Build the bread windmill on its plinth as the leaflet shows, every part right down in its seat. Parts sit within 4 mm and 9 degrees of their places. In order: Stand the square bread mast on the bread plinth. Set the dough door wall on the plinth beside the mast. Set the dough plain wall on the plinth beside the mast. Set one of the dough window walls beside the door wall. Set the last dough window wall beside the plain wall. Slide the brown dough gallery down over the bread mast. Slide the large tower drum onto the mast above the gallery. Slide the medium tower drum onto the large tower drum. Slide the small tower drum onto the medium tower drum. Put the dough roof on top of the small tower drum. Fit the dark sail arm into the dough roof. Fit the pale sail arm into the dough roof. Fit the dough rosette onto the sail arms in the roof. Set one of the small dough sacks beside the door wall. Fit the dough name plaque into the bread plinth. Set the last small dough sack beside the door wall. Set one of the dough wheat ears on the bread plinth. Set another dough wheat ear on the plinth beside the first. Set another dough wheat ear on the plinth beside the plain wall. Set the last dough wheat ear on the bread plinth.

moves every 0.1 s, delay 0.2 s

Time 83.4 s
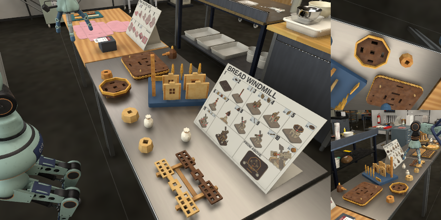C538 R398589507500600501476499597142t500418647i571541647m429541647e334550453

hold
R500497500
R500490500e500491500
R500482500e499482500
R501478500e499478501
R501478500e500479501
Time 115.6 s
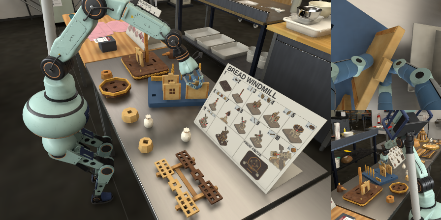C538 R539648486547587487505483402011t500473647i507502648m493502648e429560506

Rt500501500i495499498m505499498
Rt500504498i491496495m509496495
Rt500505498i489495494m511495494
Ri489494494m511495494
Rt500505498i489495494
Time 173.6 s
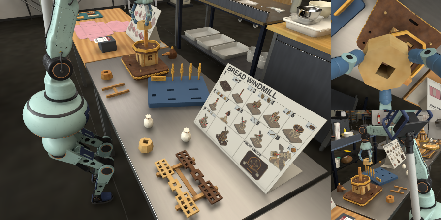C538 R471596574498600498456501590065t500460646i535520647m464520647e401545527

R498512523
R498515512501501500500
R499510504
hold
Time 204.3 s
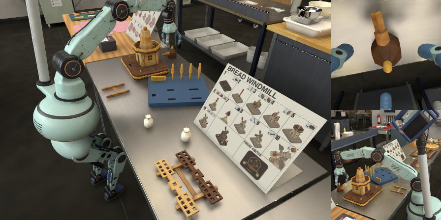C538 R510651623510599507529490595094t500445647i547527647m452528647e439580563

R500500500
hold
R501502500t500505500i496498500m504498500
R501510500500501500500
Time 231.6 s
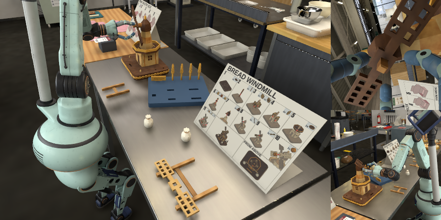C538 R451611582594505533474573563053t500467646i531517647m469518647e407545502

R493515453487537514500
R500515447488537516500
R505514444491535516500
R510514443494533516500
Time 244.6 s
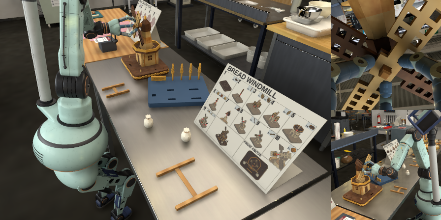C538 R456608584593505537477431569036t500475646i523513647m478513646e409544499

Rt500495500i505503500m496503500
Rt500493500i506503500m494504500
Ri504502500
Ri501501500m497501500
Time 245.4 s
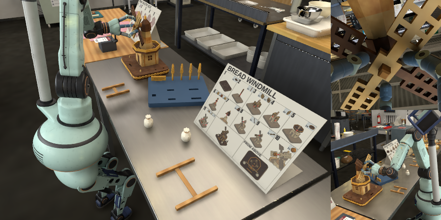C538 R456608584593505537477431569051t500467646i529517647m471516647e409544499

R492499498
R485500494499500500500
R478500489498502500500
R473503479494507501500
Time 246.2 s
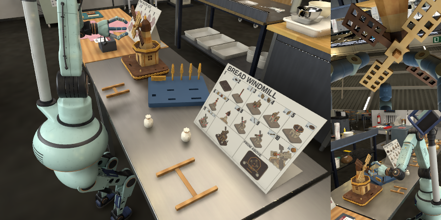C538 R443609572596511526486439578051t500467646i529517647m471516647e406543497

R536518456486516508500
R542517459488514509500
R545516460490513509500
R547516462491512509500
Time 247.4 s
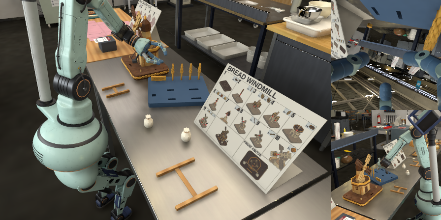C538 R497631520581547464548485587051t500467646i529517647m471516647e417541487

R553515469498506509500
R554515468499505509500
R555515469500504508500
R554515470500504507500
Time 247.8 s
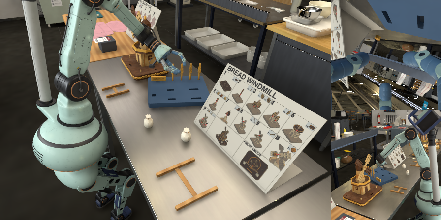C538 R519638506569556455557496582051t500467646i529517647m471516647e427545490

R555515470500504507500
R555515470501504507500
R554515470502503506500
R555515470503502505500
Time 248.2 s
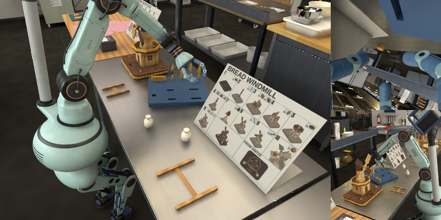C538 R542645493559564451563502578051t500467646i529517647m471516647e442552492

R555515470503502505500
R555515470503502504500
R555515471503501503500
R553514472503501503500
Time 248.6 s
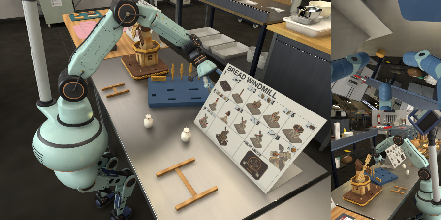C538 R566652481551571451566504575051t500467646i529517647m471516647e459563491

R550514473503500502500
R545513475503500500500
R538512479503500499500
R530510483503500499500
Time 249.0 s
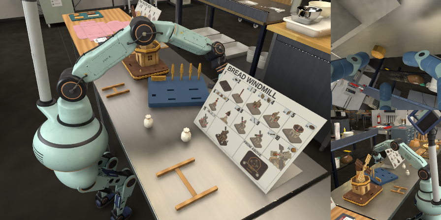C538 R588658470547575454567504574051t500467646i529517647m471516647e476580486

R523508487
R512505492501499498500
R504502497
hold
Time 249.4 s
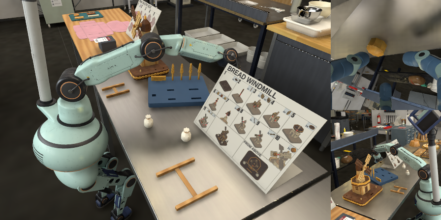C538 R600662463547576456567501574051t500467646i529517647m471516647e486595481

R500499500500500500500
hold
hold
Rt500488500i492495500m508496500
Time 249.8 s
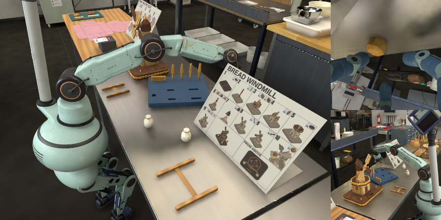C538 R600662463548576457567500575051t500467646i529517647m471516647e486596480

Rt500481501i494496502m506497502
Rt500481501i494496502m506497502
Rt500489500i494496501m506497501
Ri493496501m506497501
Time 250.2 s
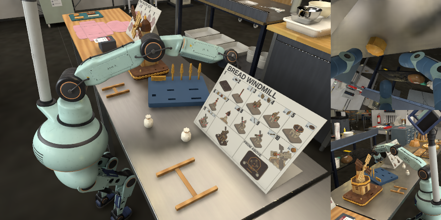C538 R600662463548576457567500575052t500453647i524514648m476514648e486596480

Ri492496500m507496500
Ri491495499m508495499
Ri491495497m509495498
Rm508495498
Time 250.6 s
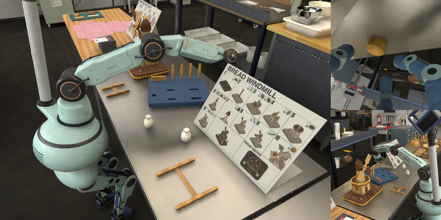C538 R600662463548576457567500575046t500446647i517510649m482510649e486596480

hold
hold
R505508496501497500500
R509515493501494500500
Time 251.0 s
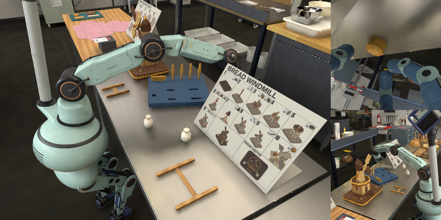C538 R600662463548576457567500575034t500446647i509506647m491505647e486596480

R509516492501495500500
R507512493
R504507496500499500500
hold
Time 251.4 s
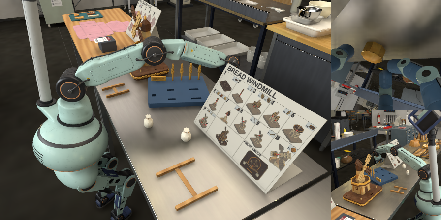C538 R604668460551577461562499578033t500446647i509505646m492505647e487599478

hold
hold
R501503497t500505500i496498500m505498500
R501505494499501500500
R500504495t500505500i496497500m504498500
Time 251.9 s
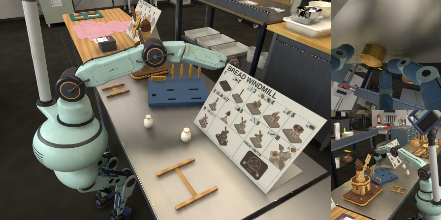C538 R604669460551577461562499579033t500446647i509505646m492505647e488601477

Rt500505500i496498499
Rt500505500i496498499
Rt500505500m503499499
Rt500505500
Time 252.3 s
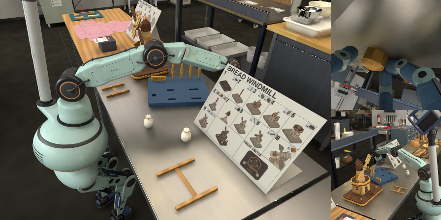C538 R604670458551576460562500578026t500452647i507503647m494503648e489602477

Rt500505500
Rt500505500
Rt500501500
Ri495498497m506498497
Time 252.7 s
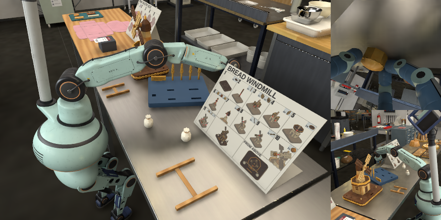C538 R604670458551576460562500578021t500458647i507503648m493502648e489602477

Rt500501499
hold
Ri495498498
hold
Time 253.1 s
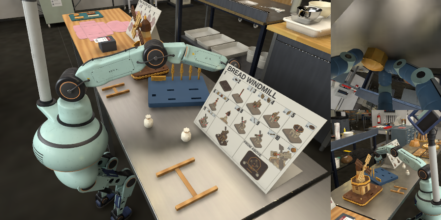C538 R604670458551576460562500578020t500459646i506503647m494502648e489602477

hold
R500498500
R499496500
R495491504
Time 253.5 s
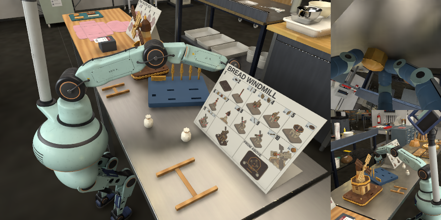C538 R604670458551576460562500578020t500459646i506502648m494502648e489602477

R492487509
R490484512
R490484512
R494490507
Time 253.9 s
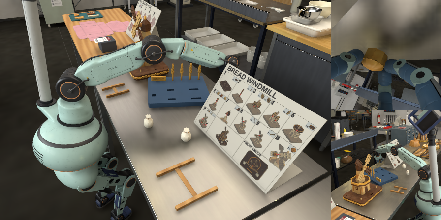C538 R602666460551576460562500578020t500459646i506502648m494502648e487597478

hold
R500500500
hold
R499498501
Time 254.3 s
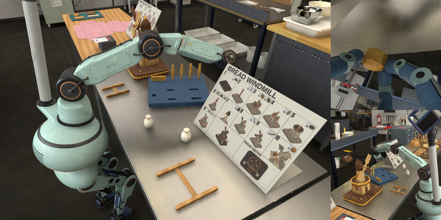C538 R600663463551576460562500578020t500459646i506502648m494502648e485592479

R493490508
R485481515498500500500
R474472521492498502500
R465469524485496505500
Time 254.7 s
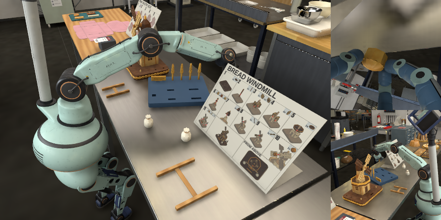C538 R598660465551576460562500578020t500459646i506502648m494502648e483590480

R457471526479495507500
R452476528475494509500
R448479529473494510500
R447482529472495511500
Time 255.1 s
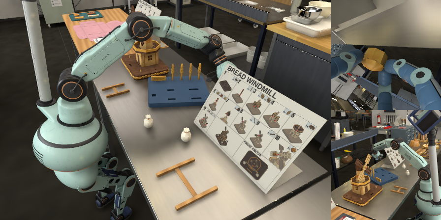C538 R581647476549568446555524580020t500459646i506502648m494502648e473577488

R448485529473495511500
R451487529475496511500
R460487528478497511500
R470488526482498509500
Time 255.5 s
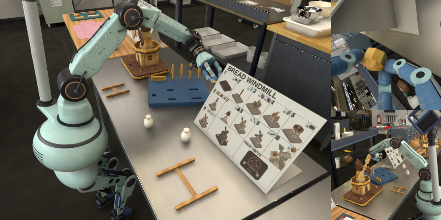C538 R558639488546550426541562567020t500459646i506502648m494502648e462569498

R483492516489499505500
hold
R500500500
R500500500500501501500
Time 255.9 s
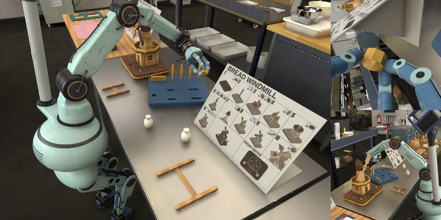C538 R547635496544538419531579553020t500459646i506502648m494502648e457568505

hold
hold
R498500516498489504500
R493499531495478508500
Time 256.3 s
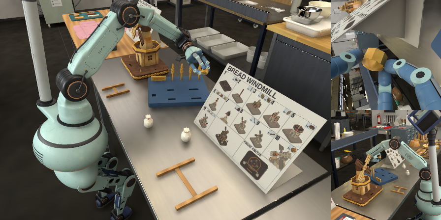C538 R547635496543538418531579553020t500459646i506502648m494502648e457569505

R481495536492471510500
R470494535491465511500
R461493531490464511500
R455491528488464510500
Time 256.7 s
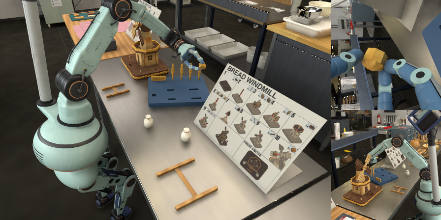C538 R543634509565538434502586551020t500459646i506502648m494502648e449562505

R451490526487464509500
R448490524486464508500
R446490523486465506500
R445490523486466504500
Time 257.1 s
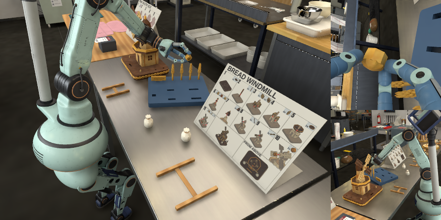C538 R522630523587540470467591525020t500459646i506502648m494502648e429547495

R444489524485466502500
R446488523486467501500
R447488524486468499500
R446488525487469498500
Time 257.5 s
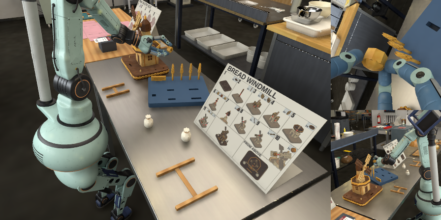C538 R498626534590542508460590484020t500459646i506502648m494502648e413539477

R447487527487470497500
R450487528488471496500
R452487531489471496500
R453486535490472495500
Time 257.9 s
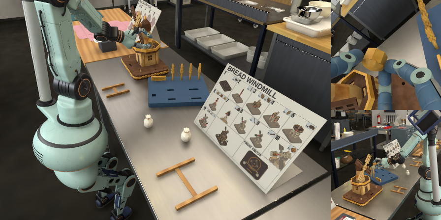C538 R474621546580544541479584451020t500459646i506502648m494502648e405537459

R459486538491475494500
R465487540492477494500
R475489538494481496500
R485490533496486497500
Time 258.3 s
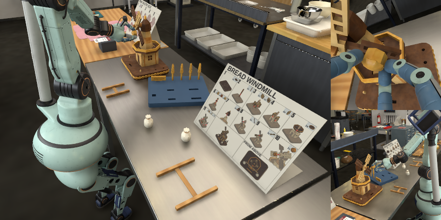C538 R454615562563546563509576436020t500459646i506502648m494502648e407538451

R496493526498491498500
R503496518499495499500
R504498509
R502498503
